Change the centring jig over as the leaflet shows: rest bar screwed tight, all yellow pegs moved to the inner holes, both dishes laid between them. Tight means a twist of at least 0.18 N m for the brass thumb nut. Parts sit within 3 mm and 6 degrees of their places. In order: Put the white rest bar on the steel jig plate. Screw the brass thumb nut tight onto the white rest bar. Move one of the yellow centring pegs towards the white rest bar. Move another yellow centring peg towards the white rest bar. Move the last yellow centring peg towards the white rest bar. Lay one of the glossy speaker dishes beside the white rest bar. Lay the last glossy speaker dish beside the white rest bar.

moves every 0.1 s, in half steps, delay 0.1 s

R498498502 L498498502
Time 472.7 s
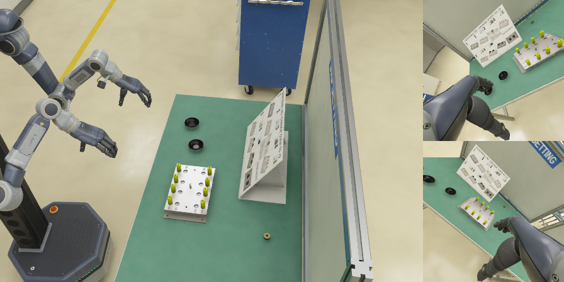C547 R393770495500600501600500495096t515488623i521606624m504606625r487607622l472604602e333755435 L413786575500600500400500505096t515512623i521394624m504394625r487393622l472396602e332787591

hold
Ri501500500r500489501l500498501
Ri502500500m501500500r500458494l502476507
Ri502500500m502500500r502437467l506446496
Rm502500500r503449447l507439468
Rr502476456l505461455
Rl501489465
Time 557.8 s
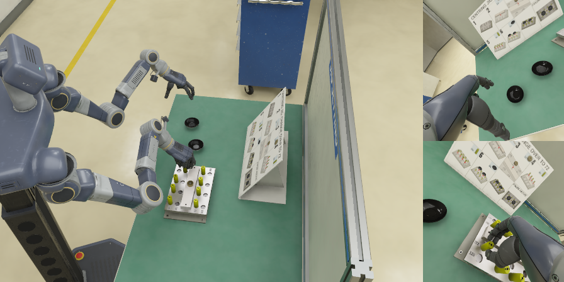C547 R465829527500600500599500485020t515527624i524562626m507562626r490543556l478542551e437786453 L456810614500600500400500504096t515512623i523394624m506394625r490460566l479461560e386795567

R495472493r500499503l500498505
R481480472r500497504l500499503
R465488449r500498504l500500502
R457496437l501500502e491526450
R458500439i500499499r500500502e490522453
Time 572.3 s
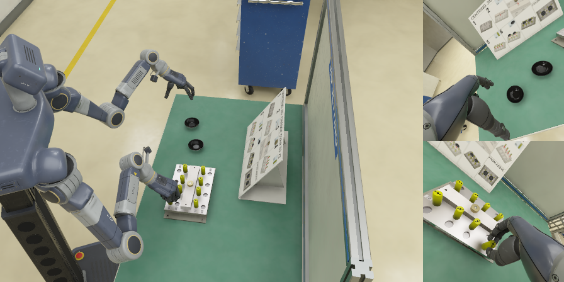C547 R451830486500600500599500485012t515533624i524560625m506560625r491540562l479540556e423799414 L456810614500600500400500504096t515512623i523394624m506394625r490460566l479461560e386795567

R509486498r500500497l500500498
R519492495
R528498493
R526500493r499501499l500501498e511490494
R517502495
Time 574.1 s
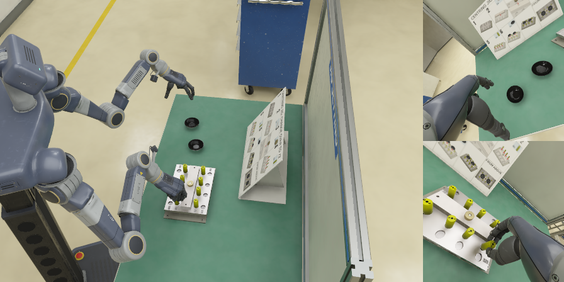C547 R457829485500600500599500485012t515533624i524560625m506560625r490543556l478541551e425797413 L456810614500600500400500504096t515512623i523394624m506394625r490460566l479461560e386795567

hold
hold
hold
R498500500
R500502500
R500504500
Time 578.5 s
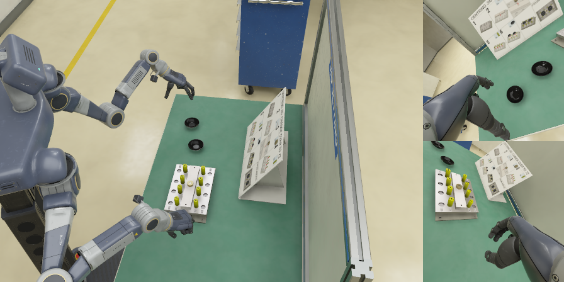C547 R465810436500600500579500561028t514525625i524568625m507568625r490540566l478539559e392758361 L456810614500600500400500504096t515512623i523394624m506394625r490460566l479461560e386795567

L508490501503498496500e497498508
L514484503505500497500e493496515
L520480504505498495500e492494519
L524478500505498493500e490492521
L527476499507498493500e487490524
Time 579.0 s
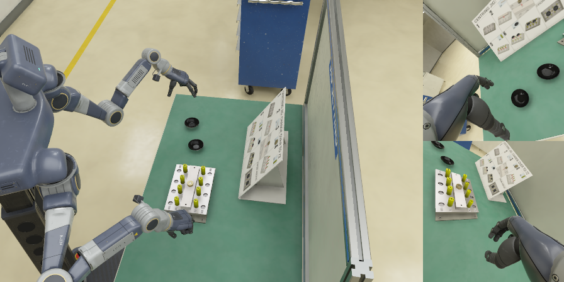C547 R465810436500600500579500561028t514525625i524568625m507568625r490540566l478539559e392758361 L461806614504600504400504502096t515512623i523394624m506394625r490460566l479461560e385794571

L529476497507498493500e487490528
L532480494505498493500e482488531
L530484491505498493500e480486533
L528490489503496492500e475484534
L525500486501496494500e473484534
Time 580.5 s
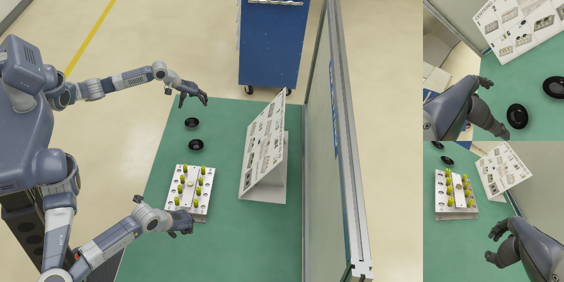C547 R465810436500600500579500561028t514525625i524568625m507568625r490540566l478539559e392758361 L471817606508600503401508491096t515512623i523394624m506394625r490460566l479461560e366781593

L488516498e493492507
L492508497498498502500
hold
hold
hold
L498516500t500495501i500508501m500506500
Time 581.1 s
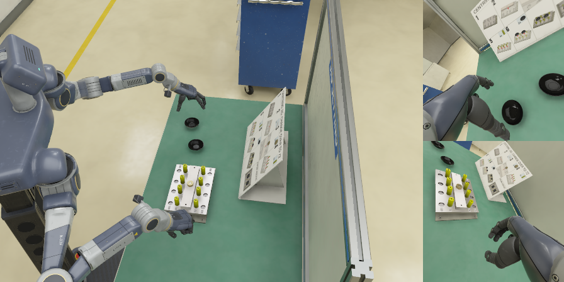C547 R465810436500600500579500561028t514525625i524568625m507568625r490540566l478539559e392758361 L469821606506600501401506489096t515512623i523394624m506394625r490460566l479461560e363780594

L498536502t500490501m500510500
L498552500t500492501i501507501m500505500
L498560500500502498500t500495500m500505500
L498554500t500493501i500504500m500503500r500499499l500500499
L498538500t500499500i500501500m500502500
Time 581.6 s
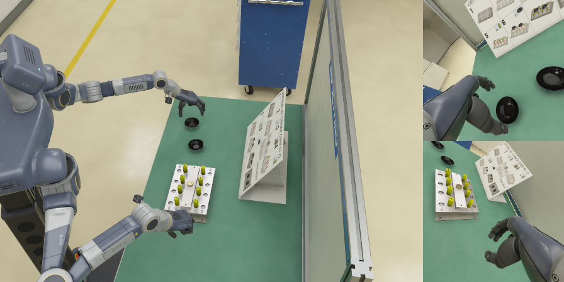C547 R465810436500600500579500561028t514525625i524568625m507568625r490540566l478539559e392758361 L469833606506600500401506490085t515502624i524403626m506403625r490460566l479461560e363785590

L498520500t500501500
hold
hold
Lr500500501
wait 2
L498512500e504498501
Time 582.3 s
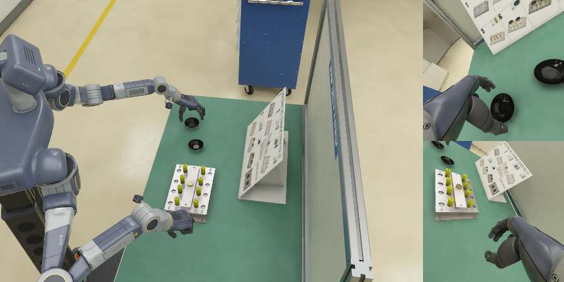C547 R465810436500600500579500561028t514525625i524568625m507568625r490540566l478539559e392758361 L469837606507600501401507490083t515502624i524404626m506404625r490460566l479461559e364786590

L500528498e507500497
L498528498e507504495
L498520500e505506495
L498510500
L498502500
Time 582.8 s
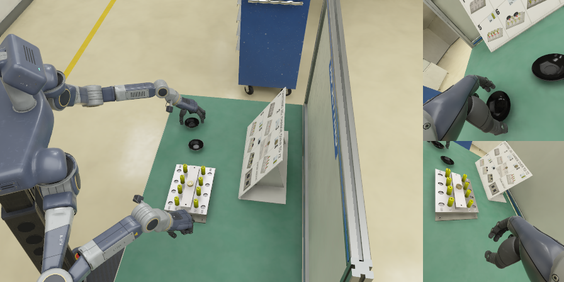C547 R465810436500600500579500561028t514525625i524568625m507568625r490540566l478539559e392758361 L469843606506600501401506490083t515502624i524404626m506404625r490460566l479461559e364787589

hold
hold
Lt500495500i500504500m500505500
L498500500
Li500504500m500505500
Lt500496500i500504500m500505500
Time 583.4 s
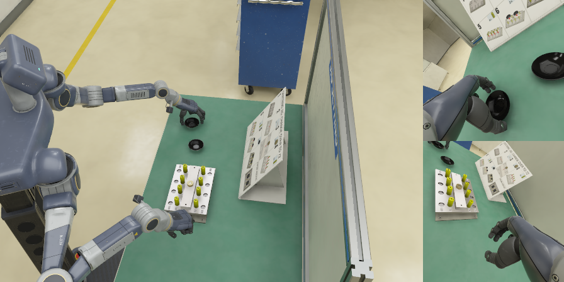C547 R465810436500600500579500561028t514525625i524568625m507568625r490540566l478539559e392758361 L469843606507600501401507490074t515497625i524408626m506409625r490460566l479461559e364787589

Lt500496500i500504500m500505500
Lt500496500i500504500m500505500
Lt500496500i500504500m501505500
Lt500496500i500504500m501505500
Lt500501500i500504500m500499500
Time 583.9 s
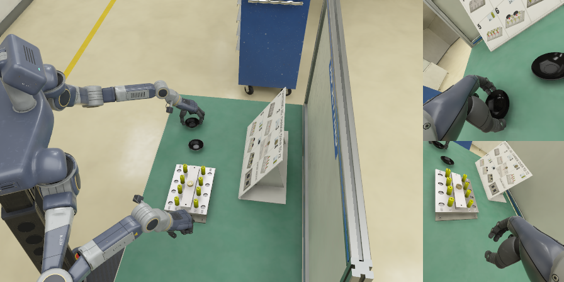C547 R465810436500600500579500561028t514525625i524568625m507568625r490540566l478539559e392758361 L470843606507600501401507490065t515494624i524414626m506414625r490460566l479461559e364787589

Lt500498500i499500500m500501500r500500499
Lt500493500i500501500m500503499r500500497l500500498
hold
Li500502500r500500497l501500497
Li500503500m500504500r500500497
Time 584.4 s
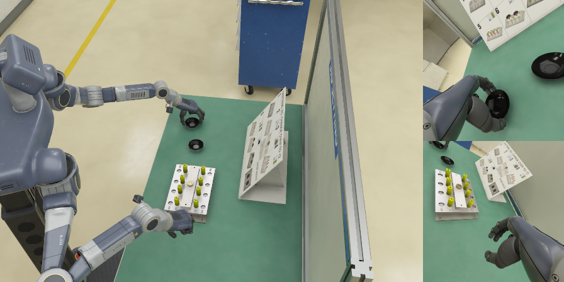C547 R465810436500600500579500561028t514525625i524568625m507568625r490540566l478539559e392758361 L469843606507600501401507490064t515493624i524414626m506414625r490460564l479461557e364787589

Ll500499498
Lr500500497l500499498
hold
hold
Lr499499499l500499499
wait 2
L498486500
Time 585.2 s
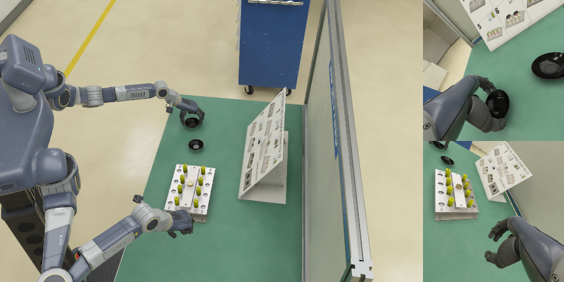C547 R465810436500600500579500561028t514525625i524568625m507568625r490540566l478539559e392758361 L470843606507600501401507490064t515493624i524414626m506415625r490459559l479459554e364787589

L496472497
L498456491
L498446479
L498446455
L498454431500502502500e497498504
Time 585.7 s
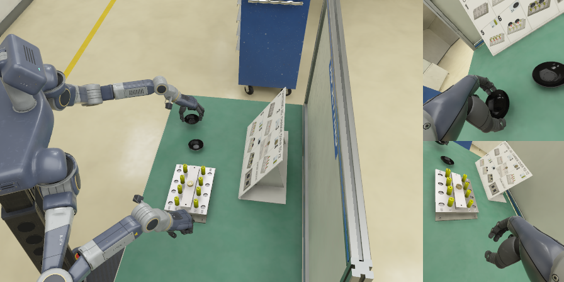C547 R465810436500600500579500561028t514525625i524568625m507568625r490540566l478539559e392758361 L469833602507600501401507490064t515493624i524414626m506415625r490459559l478459553e363786590

L498468410500506502500e500504498
L498478398500508500500e504510491
L499482394500508500500e511512486
L497482396500508500500e517510485
L497482396500508500500e521508486
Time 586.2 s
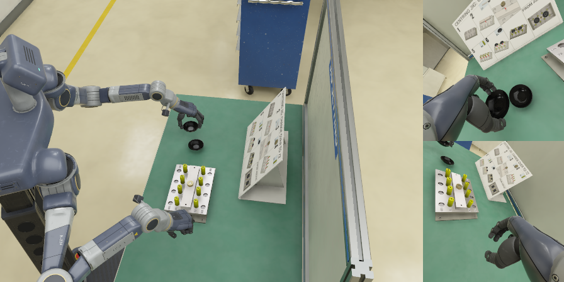C547 R465810436500600500579500561028t514525625i524568625m507568625r490540566l478539559e392758361 L469826579506600501400506495064t515493624i524414626m506415625r490459559l478459553e363788588

L497482396500510500500e527508487
L499484396500510500500e533506484
L499486396500510500500e538504483
L499488394498510502500e540504479
L497494396498508502500e543504475
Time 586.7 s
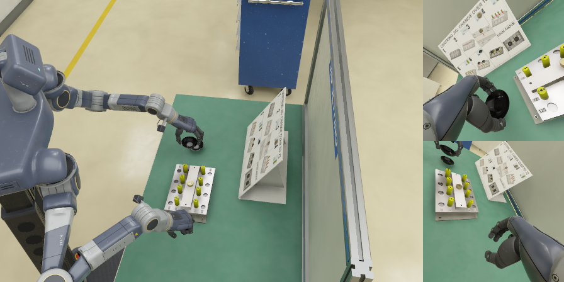C547 R465810436500600500579500561028t514525625i524568625m507568625r490540566l478539559e392758361 L469822550507600501400507504064t515493624i524414626m506415625r490459559l478459553e371790584

L497496396500508500500e545502474
L497498396500510498500e548502470
L497498396500510498500e549500464
L497500396500508500500e552498459
L499500396498506500500e555496455
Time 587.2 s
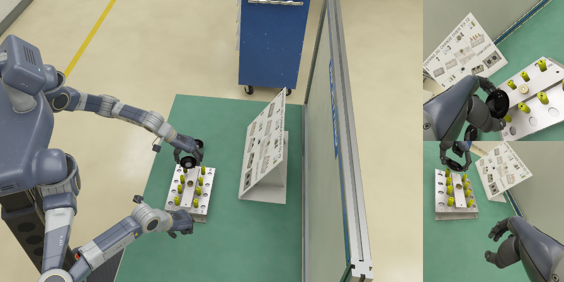C547 R465810435500600500579500561028t514525625i524568625m507568625r490540566l478539559e392758361 L469821518506600500401506513064t515493624i524414626m506415625r490459559l478459553e386791573

L498500398498504500500e554494451
L496504410e545494451
L497510426
L496522453
L498528477500502498500
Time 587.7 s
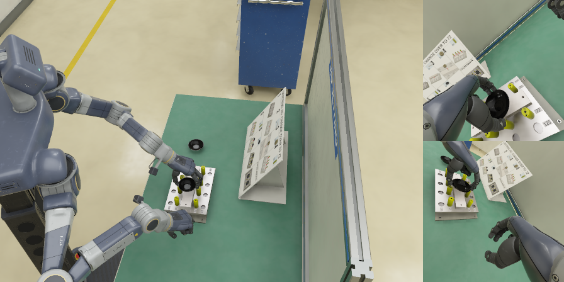C547 R465810435500600500579500561028t514525625i524568625m507568625r490540566l478539559e392758361 L469822494506600499401506515064t515493624i524414626m506415625r490459559l478459553e396790563

L497518493
hold
hold
hold
hold
hold
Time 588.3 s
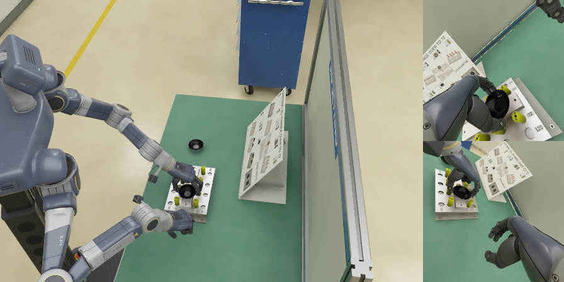C547 R465810435500600500579500561028t514525625i524568625m507568625r490540566l478539559e392758361 L469826491506600499402506516064t515493624i524414626m506415625r490459559l478459553e396791561

hold
L497498504
hold
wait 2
L496504501
L495512503
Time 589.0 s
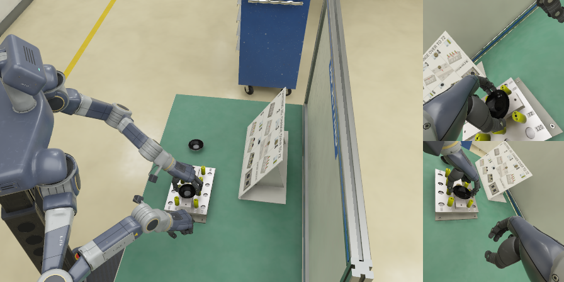C547 R465810435500600500579500561028t514525625i524568625m507568625r490540566l478539559e392758361 L469826491507600499402507516064t515493624i524414626m506415625r490459559l478459553e396791561

L495516503
L497516504
L498514502
L498510502
hold
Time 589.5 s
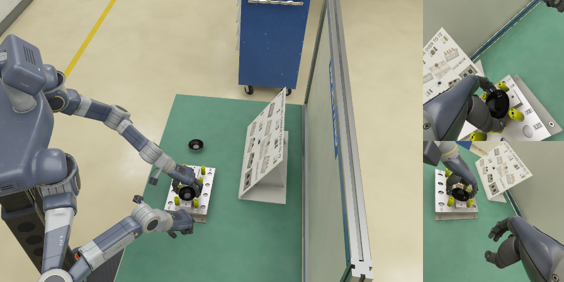C547 R465810435500600500579500561028t514525625i524568625m507568625r490540566l478539559e392758361 L469831491506600499402506516064t515493624i524414626m506415625r490459559l478459553e394793561

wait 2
Lt501497500i499501500m500502500
Lt500499500i500501500m500501500
Lt500502500i500498500m500498500
Lt500503500i500497500m500497500
Lt500504500i500496500m500496500
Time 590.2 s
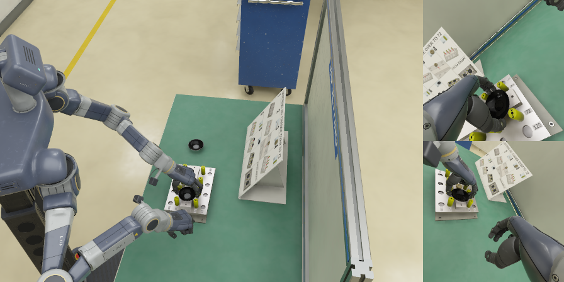C547 R465810435500600500579500561028t514525625i524568625m507568625r490540566l478539559e392758361 L469831492506600499402506516067t516495624i524413626m506413625r490459559l478459553e394793561

Lt500507500i500492500m500492500r500500502l500500501
Lt500507500m500492500l501502503
Ll500502503
Lr500500502l500500503
Lr500500502l500500503
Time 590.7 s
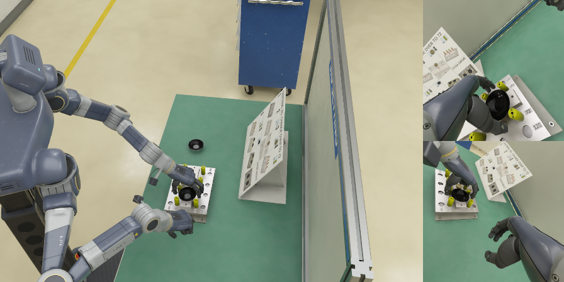C547 R465810435500600500579500561028t514525625i524568625m507568625r490540566l478539559e392758361 L469831492506600499402507516084t516503624i524404626m506404626r490459561l478461556e394793561

Lr500500502l501500502
L498494502r500500502
L498482502r500500502l501500501
L497468504
L499460516r500500502e512484514
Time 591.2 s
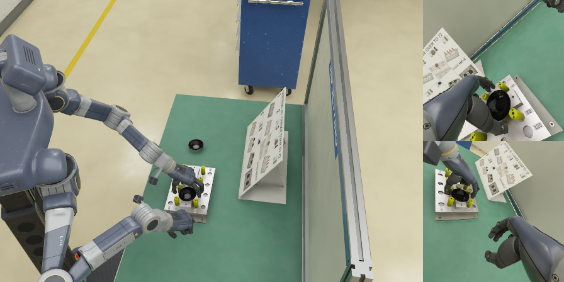C547 R465810435500600500579500561028t514525625i524568625m507568625r490540566l478539559e392758361 L469829492507600499402507516084t516503624i524404626m506404626r490459564l479461559e395792561

L500456535r500501501
L502464557
L504482580
L505494592t499499500e461498548
L505500596e459496547
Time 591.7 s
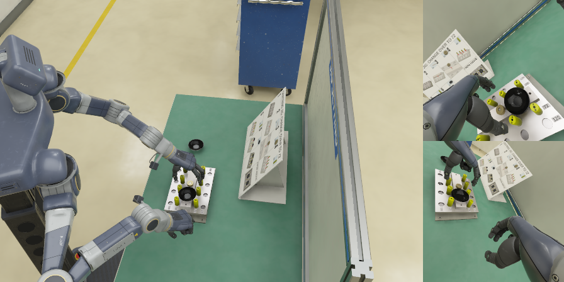C547 R465810435500600500579500561028t514525625i524568625m507568625r490540566l478539559e392758361 L470820504507600499402507516084t516503624i524404626m506404626r490460566l479461559e392790568

L506502599e458496543
L506502601
L506502601
L506502599
L506504599
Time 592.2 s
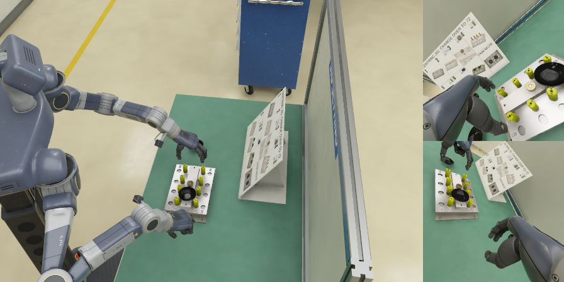C547 R465810435500600500579500561028t514525625i524568625m507568625r490540566l478539559e392758361 L472821534507600499402507516083t515502624i524404626m506404626r490460566l479461559e378789581

L506510599e473486528
L505520596e475486524
L505530592
L505540582
L504546568
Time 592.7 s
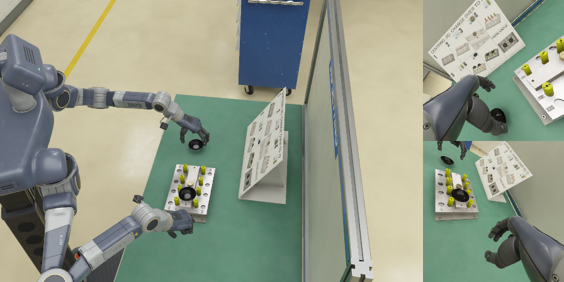C547 R465810436500600500579500561028t514525625i524568625m507568625r490540566l478539559e392758361 L474827560507600499402507516083t515502624i524404626m506404626r490460566l479461559e371787587

L502546547
L499538526
L498526510
hold
hold
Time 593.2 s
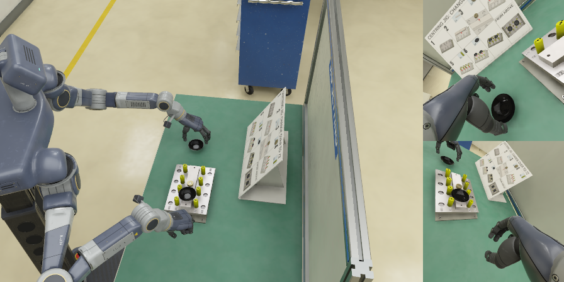C547 R465810436500600500579500561028t514525625i524568625m507568625r490540566l478539559e392758361 L475837569506600499402507516083t515502624i524404626m506404626r490460566l479461559e369789586

L498498500
hold
L498508500
L498522500
L498528500500500502500
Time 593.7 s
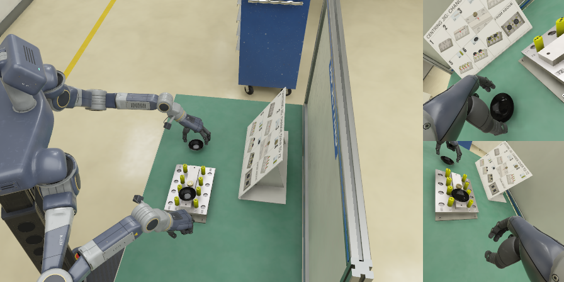C547 R465810436500600500579500561028t514525625i524568625m507568625r490540566l478539559e392758361 L475839569506600499402507516083t515502624i524404626m506404626r490460566l479461559e369790585

L498524500e504500499
L498514500
hold
L498500500
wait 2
Lt500496500i500503500m500504500
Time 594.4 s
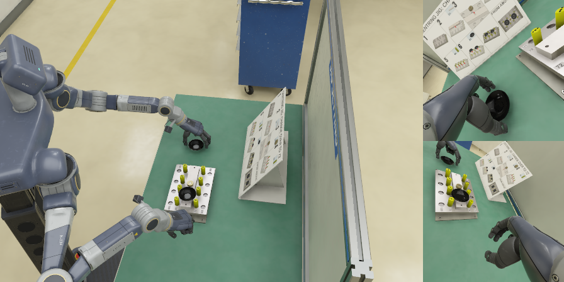C547 R465810436500600500579500561028t514525625i524568625m507568625r490540566l478539559e392758361 L475843569506600499401506516083t515502624i524404626m506404626r490460566l479461559e370790584

Lt500495500i500504500m500505500
Lt500495500i500504500
Lt500495500i500504500m500505500
Lt500495500i500504500m500505500
Lt500495500i500504500m500505500
Lt500495500i500504500m500505500
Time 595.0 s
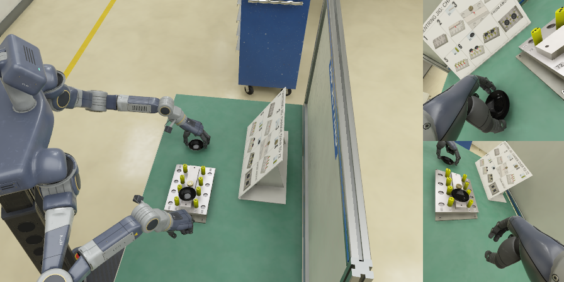C547 R465810436500600500579500561028t514525625i524568625m507568625r490540566l478539559e392758361 L475843569506600499401506516068t515494624i524411626m506412626r490460566l479461559e370790584

Lt500501500i500504500m500500499
Lt500501500i500504500
Lt500498500i499500500m500501500
Lt500492500i500501500m500503500r500500499l500500499
Lr500500497l500500497
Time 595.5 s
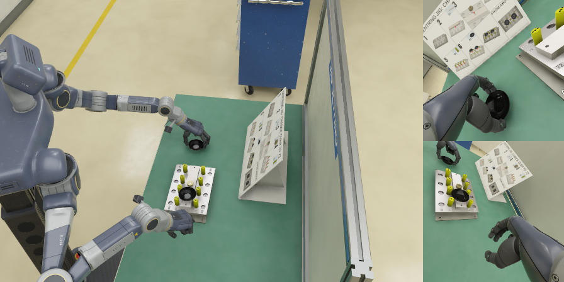C547 R465810436500600500579500561028t514525625i524568625m507568625r490540566l478539559e392758361 L475843569506600499401506516066t515495624i524415626m506412625r490460566l479461559e370790584

Li500502500m500503500
Li500503500m500504500r500500497
Lr500500497l500500498
Ll500499498
Lr500499498
L498498500
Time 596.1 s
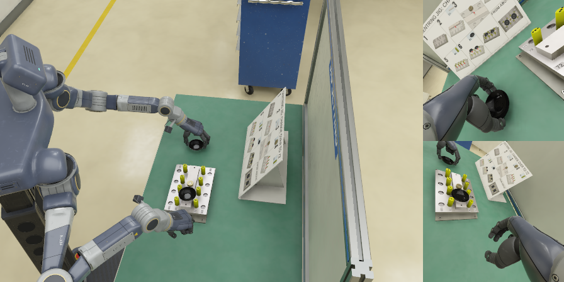C547 R465810436500600500579500561028t514525625i524568625m507568625r490540566l478539559e392758361 L475843569506600499401506516064t515492624i524414625m506413625r490460561l478460555e370790584

L498488500
L498474500t501494500i499503500r500499499l501500499
L497460495
L497446485
L496438465
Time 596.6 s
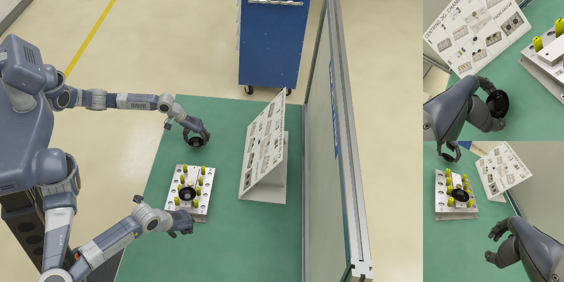C547 R465810436500600500579500561028t514525625i524568625m507568625r490540566l478539559e392758361 L475835568506600499401506516064t515492624i524414625m506413625r490459559l479460554e370788586

L496436442e517486507
L496444424e524490500
L496458410e530496491
L496472402e534502482
L494482399e537504476
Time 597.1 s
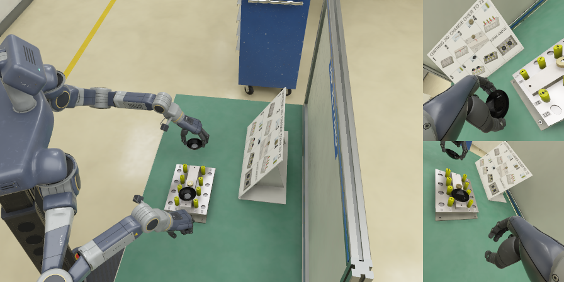C547 R465810436500600500579500561028t514525625i524568625m507568625r490540566l478539559e392758361 L474822546506600499401506516064t515492624i523414625m506413625r490459559l479460554e376787584

L494490399e540506473
L494498401e540506469
L495506414e534508468
L496512430t499494500i500503500e526508470
L496522457e512510478
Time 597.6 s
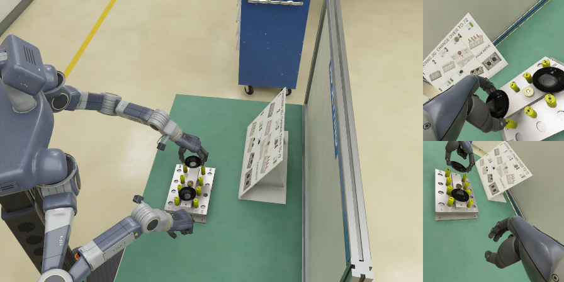C547 R465810435500600500579500561028t514525625i524568625m507568625r490540566l478539559e392758361 L474822523506600499401506516064t515492624i524414625m506413625r490459559l479460554e385788578

L496526479e501510486
L497516495e497506493
Le498502500
L498500502
hold
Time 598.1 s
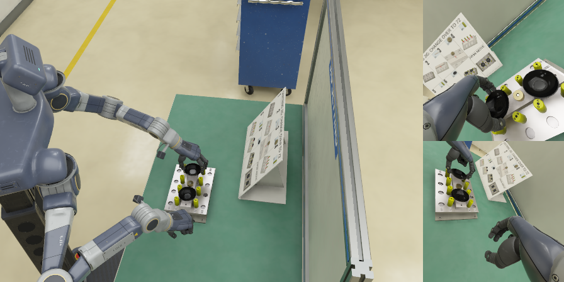C547 R465810435500600500579500561028t514525625i524568625m507568625r490540566l478539559e392758361 L473826518506600499401506516064t515492624i524414625m506413625r490459559l479460554e386790574

L498500500
L496506501
L494512501
L494516501
L496516501
L498514502
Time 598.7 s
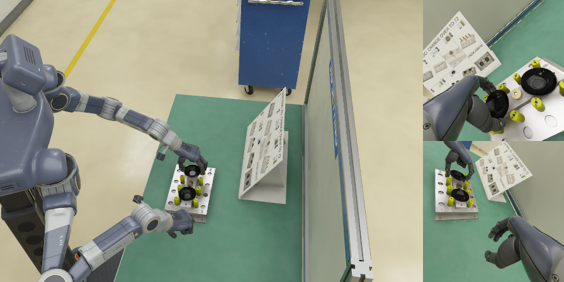C547 R465810435500600500579500561028t514525625i524568625m507568625r490540566l478539559e392758361 L473829518506600499401506516064t515492624i524414625m506413625r490459559l479460554e385792574

L498510502
hold
hold
hold
Lt500497500i500501500m500502500
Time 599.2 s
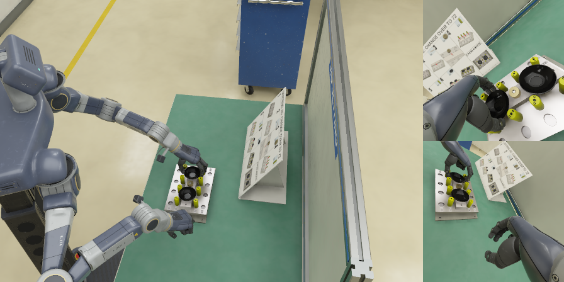C547 R465810435500600500579500561028t514525625i524568625m507568625r490540566l478539559e392758361 L473831518506600499401506516064t515492624i524414625m506413625r490459559l479460554e384792573

Lt501500500i500501500m500501500
Lt500502500i500498500m500498500
Lt500503500i500497500m500497500
Lt500504500i500495500m500496500
Lt500508500i500492500m500492500r500500502l500500501
Lm500494500r500500503l500501503
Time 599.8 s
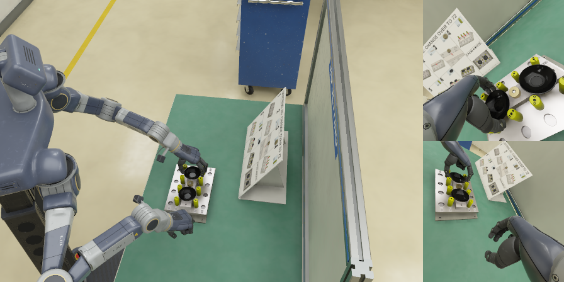C547 R465810435500600500579500561028t514525625i524568625m507568625r490540566l478539559e392758361 L473831518506600499401506516070t515496624i524411625m506410625r490459559l479460554e384792573

Lr500500503l500501504
Lr500500503l500501504
hold
L498496502r500500502
L498494502r500500502
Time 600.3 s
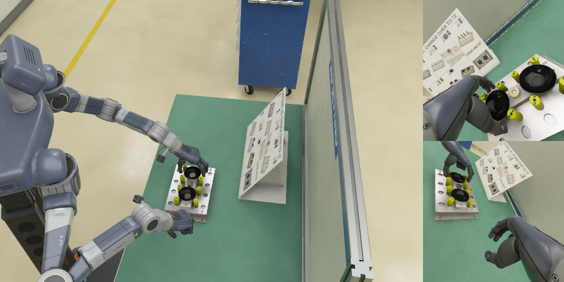C547 R465810435500600500579500561028t514525625i524568625m507568625r490540566l478539559e392758361 L473831518506600499401506516083t515503624i524405626m506404625r490459564l478461559e384792573

L498484502
L498472502r500501501l500500501
L498460502
L494446501e518478513
L483440503e516476515
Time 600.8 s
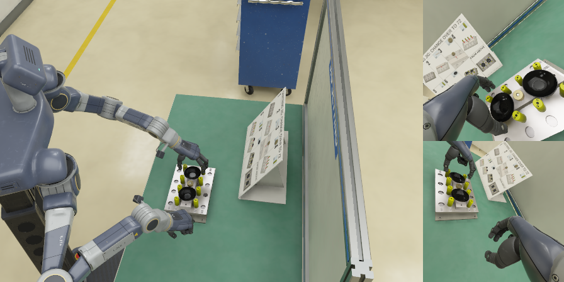C547 R465810435500600500579500561028t514525625i524568625m507568625r490540566l478539559e392758361 L473824518506600499401506516083t515502624i524405626m506404625r490460566l478461560e385791574

L471444505501500504500
L458456507501500506500
L448468509501500508500
L448478509
L458486507501500504500
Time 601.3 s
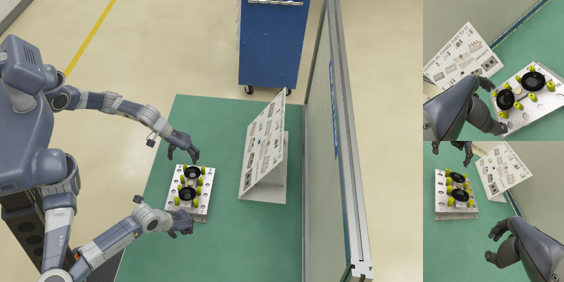C547 R465810435500600500579500561028t514525625i524568625m507568625r490540566l478539559e392758361 L461811520501600500401501516083t515502624i524404626m506404625r490460566l478461560e384788579

L475492506
L489496502
hold
hold
hold
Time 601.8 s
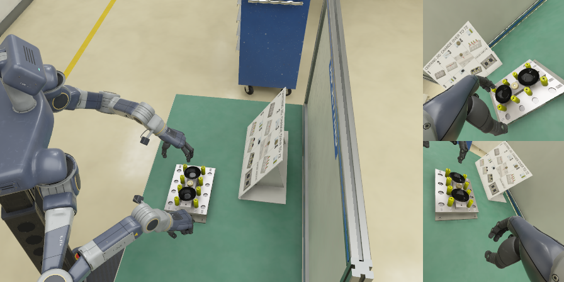C547 R465810435500600500579500561028t514525625i524568625m507568625r490540566l478539559e392758361 L458810520500600500401500516083t515502624i524404626m506404625r490460566l478461560e383788579

hold
hold
hold
hold
hold
